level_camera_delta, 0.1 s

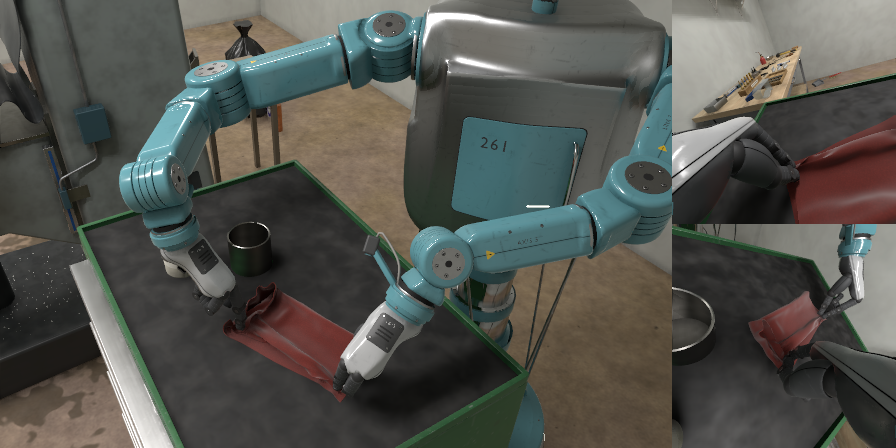R -201 654 654, -30 94 18, 80 35 -48, 0, tips 33 78 94, 29 110 121, 6 40 64. L 12 671 526, -31 94 15, 46 1 89, 0, tips 17 -39 126, 19 -52 126, 7 -45 63. Camera 687, 0 61 80, 100 0 0

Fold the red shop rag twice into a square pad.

R494501501501501501500t500500501i500497501m500500500 L500502500500500500500t499485495i501514495m500500500
